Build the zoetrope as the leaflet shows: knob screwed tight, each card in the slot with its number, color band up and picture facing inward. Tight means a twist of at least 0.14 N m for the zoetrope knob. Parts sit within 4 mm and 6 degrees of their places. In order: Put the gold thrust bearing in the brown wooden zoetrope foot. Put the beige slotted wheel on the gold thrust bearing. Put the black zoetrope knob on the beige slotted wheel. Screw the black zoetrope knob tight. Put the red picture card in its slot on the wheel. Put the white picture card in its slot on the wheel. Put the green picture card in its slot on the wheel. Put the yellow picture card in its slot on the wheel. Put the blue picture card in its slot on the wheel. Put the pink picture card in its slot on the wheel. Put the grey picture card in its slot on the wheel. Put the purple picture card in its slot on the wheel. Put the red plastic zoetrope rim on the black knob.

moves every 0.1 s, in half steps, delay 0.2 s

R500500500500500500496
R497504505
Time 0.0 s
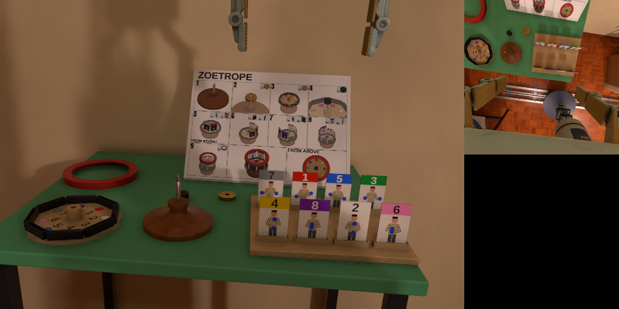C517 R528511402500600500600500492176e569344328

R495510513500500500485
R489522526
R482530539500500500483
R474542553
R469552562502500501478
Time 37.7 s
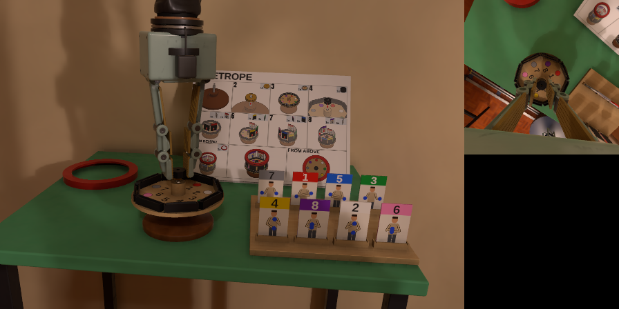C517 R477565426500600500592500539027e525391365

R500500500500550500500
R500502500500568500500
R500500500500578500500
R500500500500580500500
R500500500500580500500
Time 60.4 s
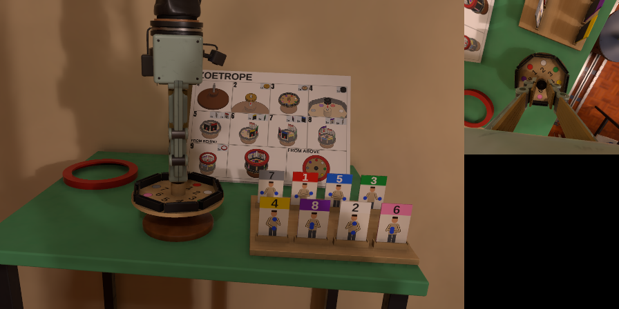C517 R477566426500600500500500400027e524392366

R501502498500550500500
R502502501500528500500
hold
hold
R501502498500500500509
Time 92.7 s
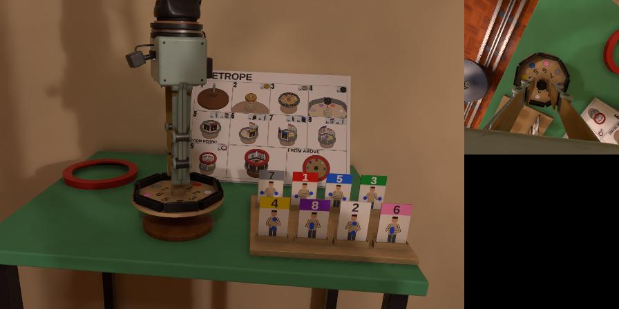C517 R477567426500600500470500595039e524392366

R500472500500502500500
R502462501
R508456502500504500500
R515454504500506500500
R537466508498508499500
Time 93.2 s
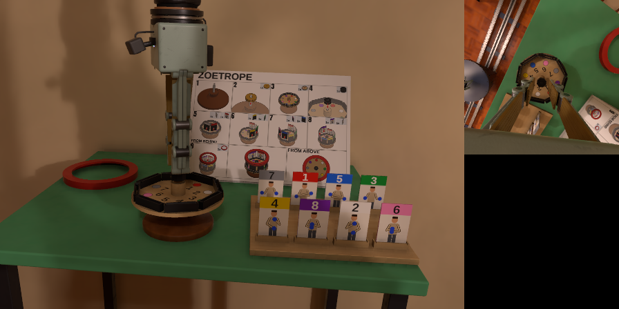C517 R477559427500600501472499596039e527387363

R559478513498510499496
R582492519500512500500
R593502522500514500495
R601504524498516499500
R601506524499514498497
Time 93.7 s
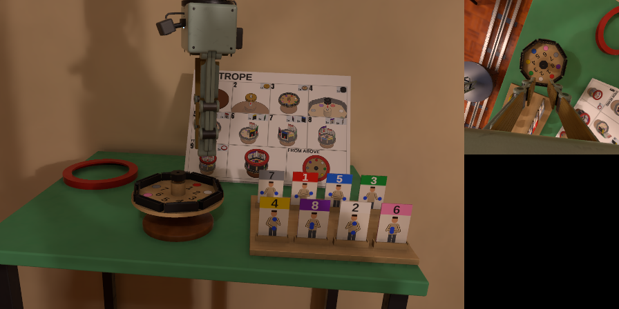C517 R495554431499600501482499598032e538381365

R602504522501514498500
R600502520501514498500
R600502520499514498497
R596504521499514496495
R588508519501514496500
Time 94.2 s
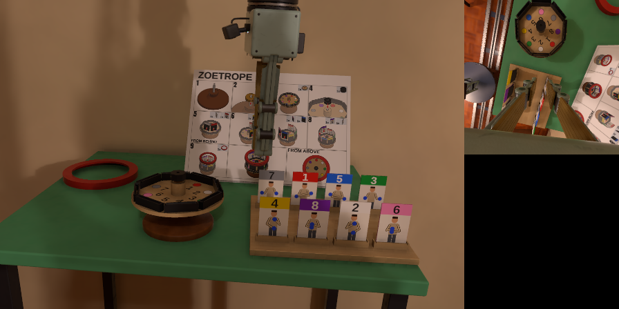C517 R520555436498600500494500600027e551378369

R575510515501512496500
R555520512501508496500
R535528509499506498500
R515530504
R505528503
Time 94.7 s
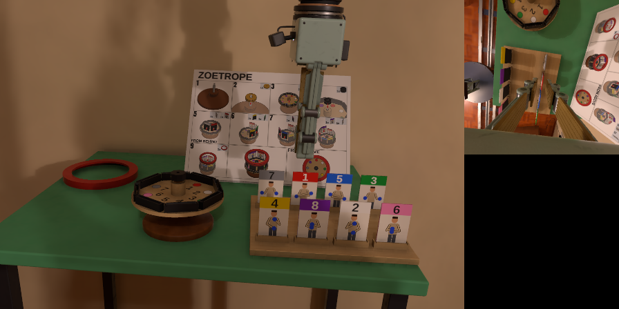C517 R540559441499600500506500600024e565379376

R500522500
R500514500502500499500
hold
R500502500
hold
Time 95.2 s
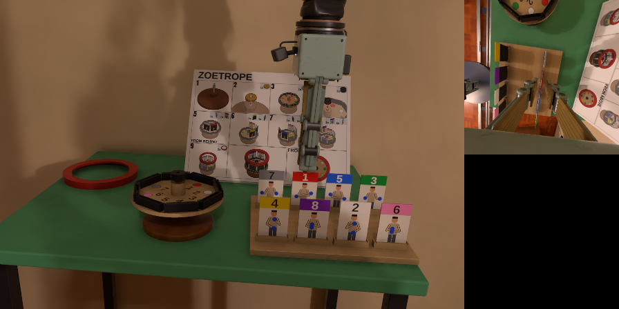C517 R541564441500600500506500600024e564382378

hold
hold
R500504500
R499510502500500500496
R499520502
R500526500500500500493
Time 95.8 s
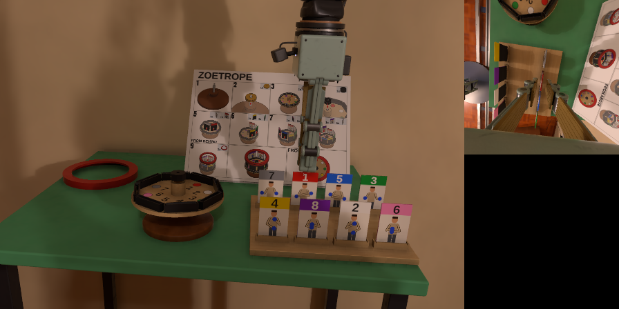C517 R541565441500600500506500600024e563383379

R500530500
R500530500
R500522500
R500512500
R500506500
